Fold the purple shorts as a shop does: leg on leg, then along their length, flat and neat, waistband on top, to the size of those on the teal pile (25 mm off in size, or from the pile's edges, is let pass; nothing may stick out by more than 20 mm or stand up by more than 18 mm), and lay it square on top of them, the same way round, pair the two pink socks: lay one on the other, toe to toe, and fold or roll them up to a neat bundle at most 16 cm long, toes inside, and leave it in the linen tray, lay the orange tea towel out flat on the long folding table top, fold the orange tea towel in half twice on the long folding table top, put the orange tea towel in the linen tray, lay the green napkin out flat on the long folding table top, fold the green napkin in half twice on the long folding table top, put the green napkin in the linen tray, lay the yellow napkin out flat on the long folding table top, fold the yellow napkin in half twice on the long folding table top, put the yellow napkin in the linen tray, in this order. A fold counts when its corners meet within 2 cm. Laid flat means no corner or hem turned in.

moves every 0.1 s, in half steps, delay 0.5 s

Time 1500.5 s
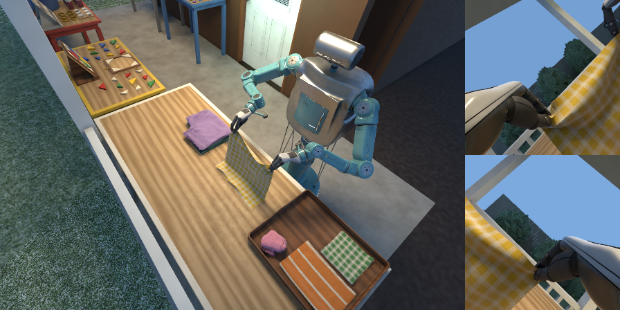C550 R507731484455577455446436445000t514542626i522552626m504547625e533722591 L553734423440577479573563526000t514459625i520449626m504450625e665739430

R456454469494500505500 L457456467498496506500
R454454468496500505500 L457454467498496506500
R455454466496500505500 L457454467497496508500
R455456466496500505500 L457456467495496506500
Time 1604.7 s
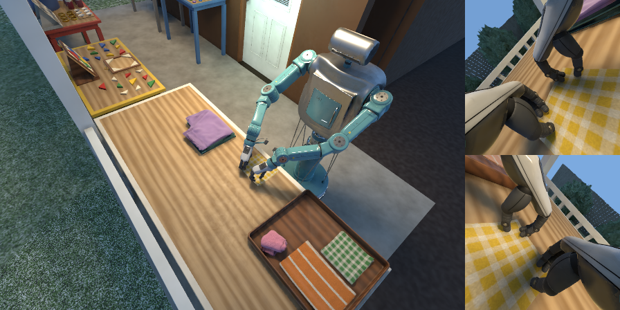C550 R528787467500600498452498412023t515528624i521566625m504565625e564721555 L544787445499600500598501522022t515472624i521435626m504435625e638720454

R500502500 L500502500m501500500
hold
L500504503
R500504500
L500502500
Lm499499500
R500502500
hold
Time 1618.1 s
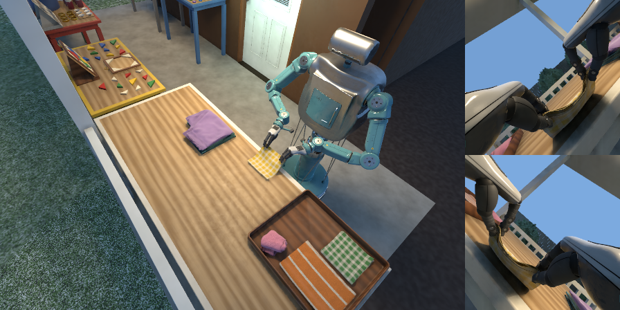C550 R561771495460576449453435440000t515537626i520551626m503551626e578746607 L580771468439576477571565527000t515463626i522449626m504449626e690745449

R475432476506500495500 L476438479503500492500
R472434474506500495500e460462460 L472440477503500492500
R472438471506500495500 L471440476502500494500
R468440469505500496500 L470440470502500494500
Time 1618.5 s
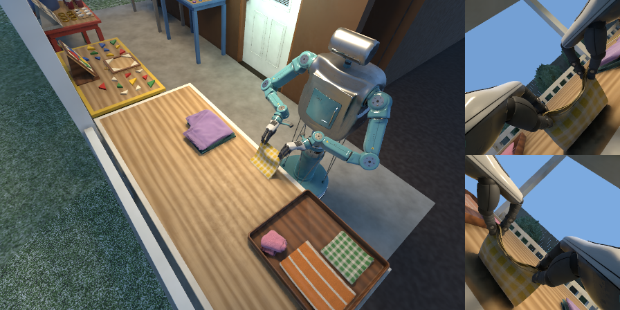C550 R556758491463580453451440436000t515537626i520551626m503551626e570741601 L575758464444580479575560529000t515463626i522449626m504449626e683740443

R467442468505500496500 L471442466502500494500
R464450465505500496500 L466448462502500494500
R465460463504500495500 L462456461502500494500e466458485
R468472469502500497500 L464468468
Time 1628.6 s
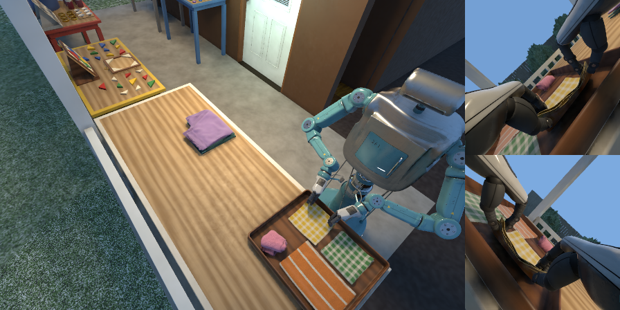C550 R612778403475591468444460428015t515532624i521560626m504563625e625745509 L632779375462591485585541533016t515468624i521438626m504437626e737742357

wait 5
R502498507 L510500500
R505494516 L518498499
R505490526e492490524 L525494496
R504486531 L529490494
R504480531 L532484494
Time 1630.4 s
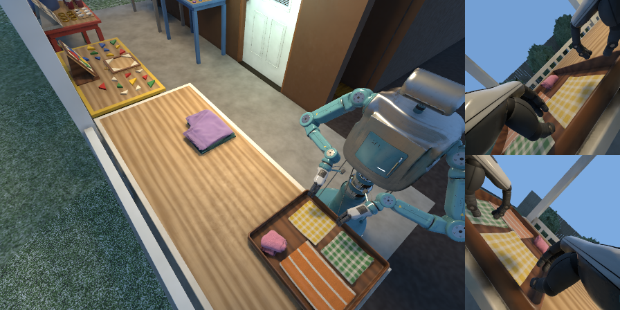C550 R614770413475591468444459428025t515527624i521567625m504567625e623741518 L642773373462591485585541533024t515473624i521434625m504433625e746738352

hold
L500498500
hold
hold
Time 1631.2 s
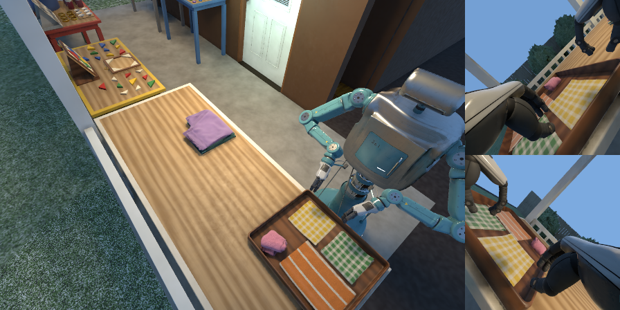C550 R616765416475591468444460428025t515527624i521567625m504567625e622740520 L646767374462591485585541533024t515473624i521434625m504433625e747737351

R488458513505504496500t500482500i500517500m500517500e478478493 L508456486503494492500t500518500i500483500m500483500e486478482
R486454515505504496500t500482500i500517500m500518500 L509450484503494492500t500518500i500483500m500483500
R485456516506506495500t500482500i500517500m500517500 L512450481503494492500t500518500i500483500m500483500
R483458520506504495500t500482498i500516499m500517500 L514452481503496492500t500517499i500483499m500483500
R480462523506504495500 L516458479503496492500t500512498m500487499
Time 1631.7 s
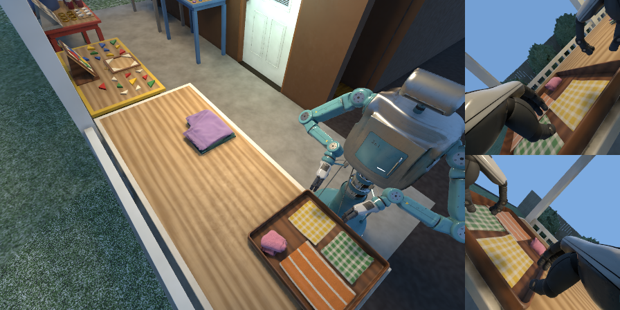C550 R615762417476592470443461428041t515520624i521575625m504575625e620739519 L646764374464592485585539535039t515480625i521426625m504426626e746736349

R483470522t500494499i500505499 L513466482502498494500
R488480516502502497500 L510478487504498495500
R493490510 L506490492m500499500
hold
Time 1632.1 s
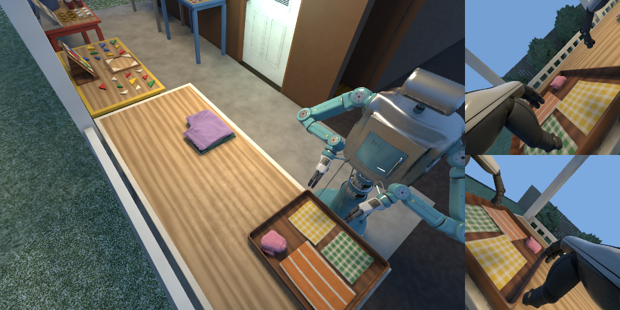C550 R612753420478594474439466428087t515496625i521598625m504598625e616734518 L648754370469594486586534539085t515503625i521403626m504404626e744730345

L500500500
hold
hold
hold
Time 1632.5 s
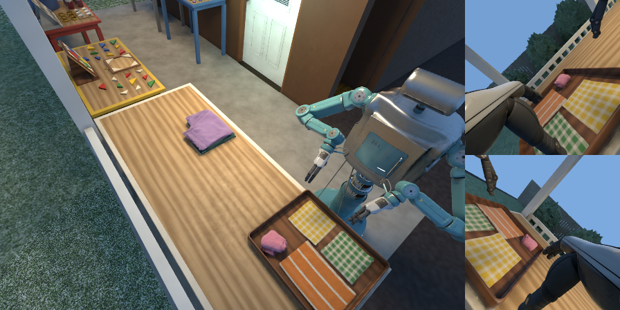C550 R609747424480595477437470429096t515487623i521606624m504606625e613730520 L651748367473596488586529541096t515512623i521395624m504394625e744727343

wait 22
B495500500
B482500500
L502498501 B467500500
R506496505500500500500 B454500500
B445500500
B443500500
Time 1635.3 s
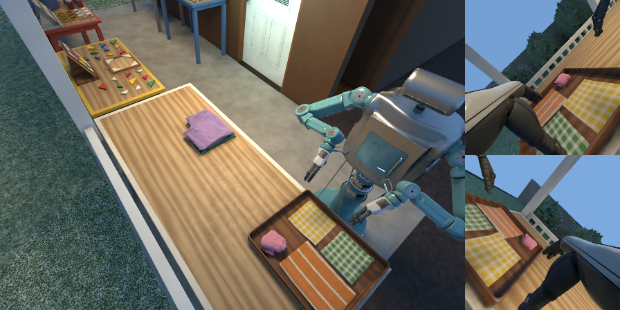C550 R609747425480595477437470429096t515488623i521606624m504606625e614730521 L651748367473596488586529542096t515512623i521395624m504393625e745727343

B447500500
B455500500
B467500500
R497502498 B482500500
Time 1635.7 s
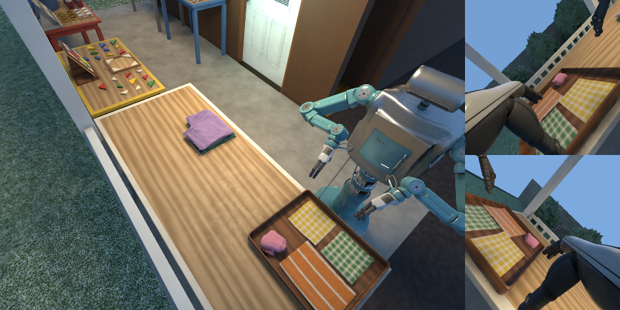C550 R622747434481596478437470429096t515488623i521606624m504606625e628730532 L663748376473596488586529542096t515512623i521395624m504393625e759727354

hold
hold
hold
hold
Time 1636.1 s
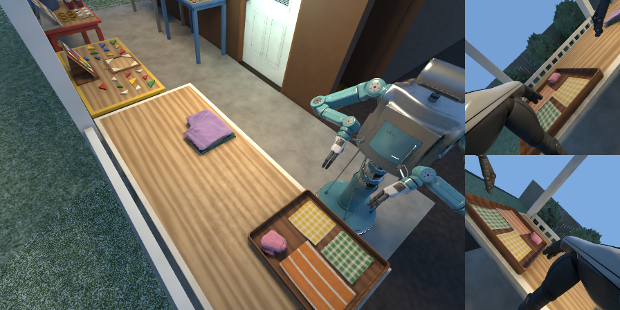C550 R640747447480595477437470429096t515488623i521606624m504606625e644730544 L681747390473596488586530542096t515512623i521395624m504393625e775727366

hold
hold
hold
hold
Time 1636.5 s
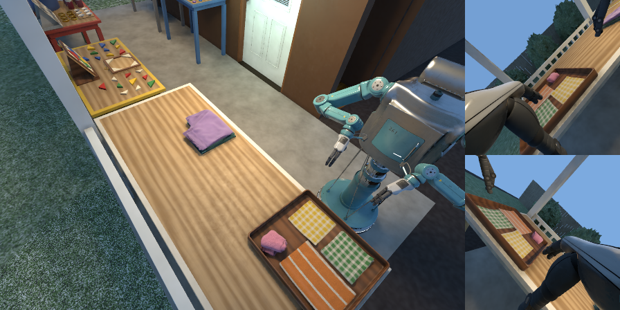C550 R641748448481596478437470429096t515488623i521606624m504606625e645730544 L683748391473596488586529542096t515512623i521395624m504393625e776727367

hold
hold
hold
hold
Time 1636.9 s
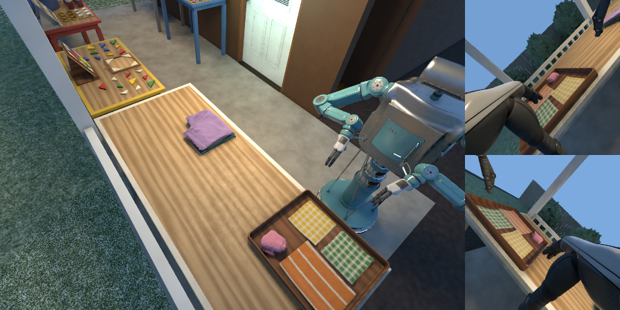C550 R641747449481596478437470429096t515488623i521606624m504606625e645730544 L683748391473596488586529542096t515512623i521395624m504393625e776727367

hold
hold
hold
hold
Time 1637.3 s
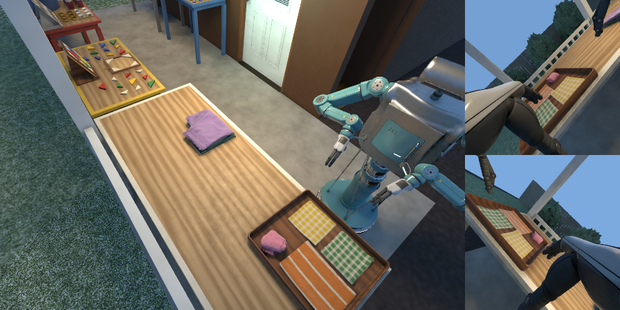C550 R641747449481595478437470429096t515488623i521606624m504606625e645730544 L683748391473596488586529542096t515512623i521395624m504393625e776727367

hold
hold
hold
hold
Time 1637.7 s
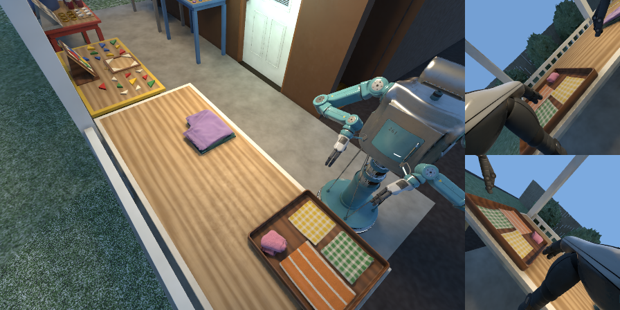C550 R641747449481595478437470429096t515488623i521606624m504606625e645730544 L683748391473596488586529542096t515512623i521395624m504393625e776727367

hold
hold
hold
hold
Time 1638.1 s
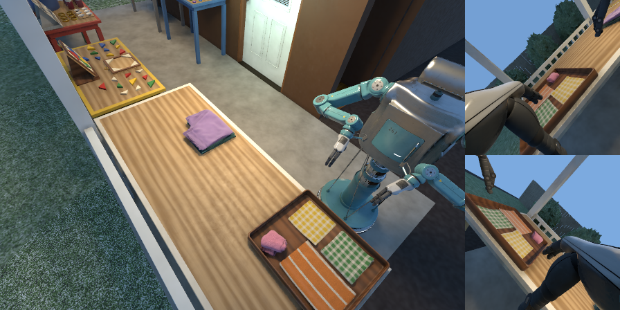C550 R641747449481595478437470429096t515488623i521606624m504606625e645730544 L683748391473596488586529542096t515512623i521395624m504393625e776727367

done
